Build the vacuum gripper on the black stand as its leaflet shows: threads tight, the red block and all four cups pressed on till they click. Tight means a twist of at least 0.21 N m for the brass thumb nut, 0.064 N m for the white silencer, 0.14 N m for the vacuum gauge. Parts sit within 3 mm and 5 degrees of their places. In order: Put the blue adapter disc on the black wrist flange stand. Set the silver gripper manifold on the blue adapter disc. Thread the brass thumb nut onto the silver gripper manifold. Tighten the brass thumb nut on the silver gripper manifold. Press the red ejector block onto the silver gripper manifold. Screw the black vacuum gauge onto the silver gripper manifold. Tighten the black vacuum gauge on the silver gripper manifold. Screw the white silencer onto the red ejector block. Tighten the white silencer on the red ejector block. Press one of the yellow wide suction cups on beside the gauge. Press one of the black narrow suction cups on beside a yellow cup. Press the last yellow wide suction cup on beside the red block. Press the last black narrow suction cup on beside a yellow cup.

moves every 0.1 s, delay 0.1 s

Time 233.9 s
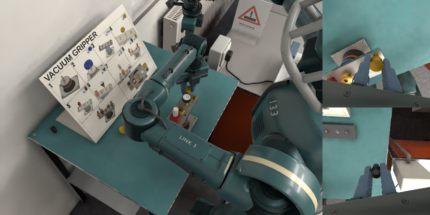C556 R529686457501600499524501597016e606631460 L528696403499600498595501532022e493637335

L499499499500500500509
hold
hold
L501499500
L501497500
L500494500500500500509
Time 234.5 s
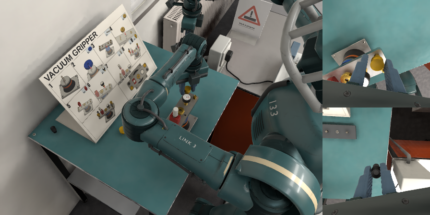C556 R529686457501600499524501597016e606631460 L528694403499600498595502532032e493636335

L499489500
L498485500
L492484497
L484486493
L473491489
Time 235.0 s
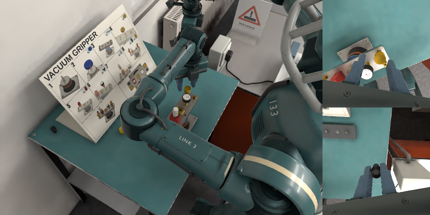C556 R529686457501600499524501597016e606631460 L525687402499600498595502532040e491633332

L465495487
L460497485
L459498484e489497475
L460499485
L465498486500501500500
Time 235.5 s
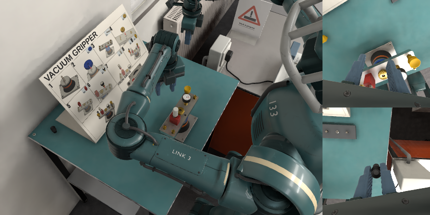C556 R529686457501600499524501597016e606631460 L504686394499600498595501532040e485633319

L474498489
L484499493
L493500497
hold
hold
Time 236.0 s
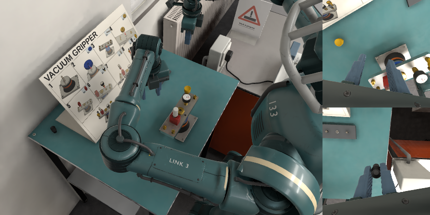C556 R529686457501600499524501597016e606631460 L496685390499600498595501532040e483633314

R500500493 L497502498
R501499485500499500500 L493504496
R501498473500497500500 L487507492
R502498463500497500500 L481510489
R503497456500497500500 L476514485
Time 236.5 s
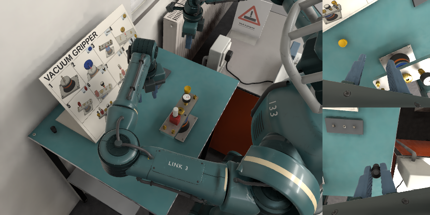C556 R529686446501600500521500598016e606630460 L491688387499600498595501531040e482635311

R504497454499496500500e492493497 L473515483500501500500
R505496453499496499500 L472516483
R506496453500496499500 L472518484
R505497452500496500500 L474518485
R504498451499496500500 L477517486e498503488
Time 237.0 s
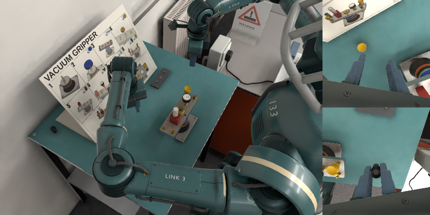C556 R532684420501600500514500599016e600627457 L476697378500600498595501531040e480640302

R504498453499496500500 L483515490500501500500e499502493
R504498456500496500500 L489514493
R503501463 L495514497
R503505472499498500500e484497492 L498514499
R502510484 L500514500
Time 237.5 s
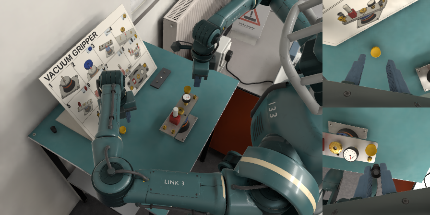C556 R534685397501600499508500600016e589626452 L471706375500600498595501530040e480642299

R500513493 L500514500
R499514498 L500514500
R499511500 L500511500
R499508500 L501507500
R499505500 L501504500
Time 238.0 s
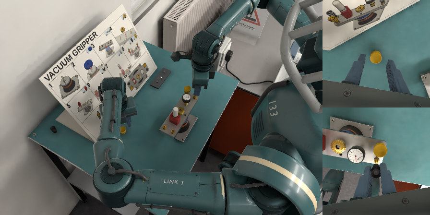C556 R534690396501600499508501600016e587629452 L471711375500600498595501530040e480644300

hold
L500501500
R500500500
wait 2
R500501501
R500502501
R499503501
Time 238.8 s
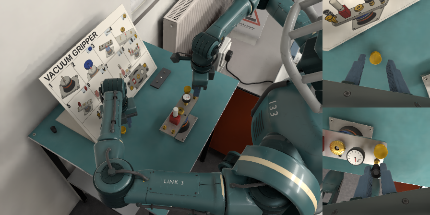C556 R533691396501600499508501600016e587629452 L471712375500600498595501530040e480645300

R499503502
R499503501
R499503501
R499503500
R500503500
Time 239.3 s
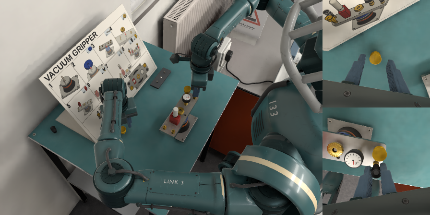C556 R533693397501600499508501600016e587630452 L471712375500600498595501530040e480645300

R500504500
R500505500
R500506500
R500507500
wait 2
R500506500
R500504500
R500502500
R500500500
R501499500
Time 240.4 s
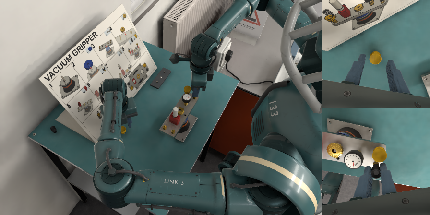C556 R533693397501600499508501600016e587630452 L471712375500600498595501530040e480645300

R501498500
hold
R500499499
hold
hold
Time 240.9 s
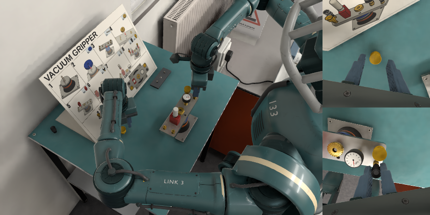C556 R533692397501600499508501600016e587630452 L471712375499600498595501530040e480645300

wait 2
R500501500
R501502500
R501503500
R500503499
R500503499
hold
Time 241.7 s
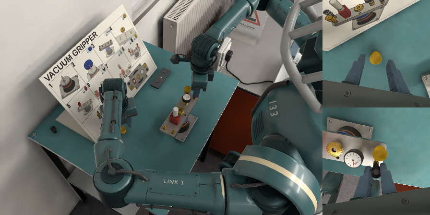C556 R533693397501600499508501600016e587631452 L471712375500600498595501530040e480645300

hold
hold
R500501500
R500502500
R501504500
R501504499
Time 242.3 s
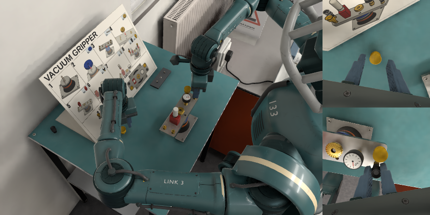C556 R533694397501600499508501600016e587631452 L471712375500600498595501530040e480645300

R500504499
R500505499
R501506500
hold
R501507500500500499500
hold
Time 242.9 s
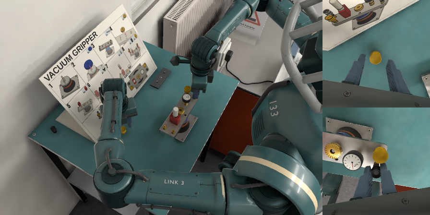C556 R533695397501600499508501600016e587631452 L471712375499600498595501530040e480645300

hold
R501506500
R500504500
R500502500
R500500500
R500499500
R500498500
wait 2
R500497500500500500515
R500497500500500500509
hold
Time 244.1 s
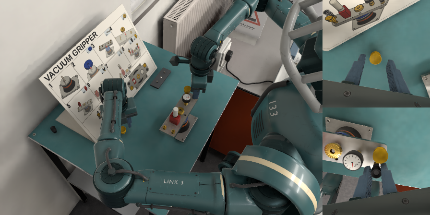C556 R533694397501600499508500600025e587631452 L471712375499600498595501530040e480645300

R500501500
R500500500 L500501500500500500494
R500497500
R500491500500500500535 L500502500
R500485500 L499503500
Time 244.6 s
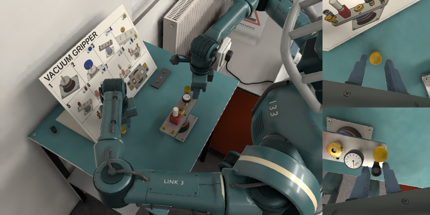C556 R533692397501600499508501600031e587630452 L471712375499600498595501530034e480645300

R504481503 L499505500
R509479508500499500500 L500506500
R517478513 L500507499
R526477518500498500500e532487512 L500506499
R531476522500498500500 L500506499
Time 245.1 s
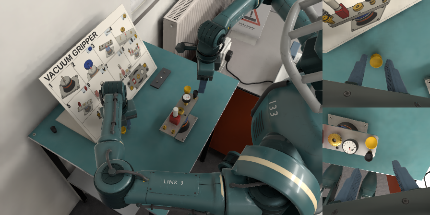C556 R540681402501600499506501600060e597624456 L471716375500600498595501530034e481646300

R531477524500498500500 L500506500
R529478524500498499500 L500506500
R528479522500498499500 L500505500
R524482518500498499500 L500504499
R517489513
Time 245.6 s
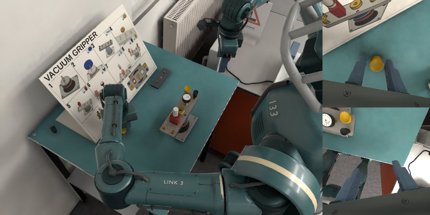C556 R557668414501600499502501600060e617622460 L471718375499600498595501530034e481648300

R509495507500499500500 L499501500
R503498503
hold
R500500500
hold
hold
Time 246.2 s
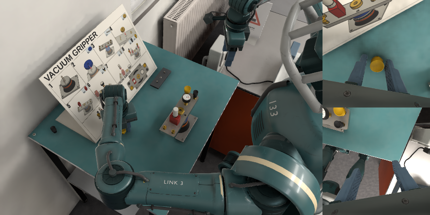C556 R558668416501600499502501600060e621623461 L471719375499600498595501530034e481648300

L501500500
L501500501500500500492
hold
L500500500500500500492
hold
L500500500500500500492
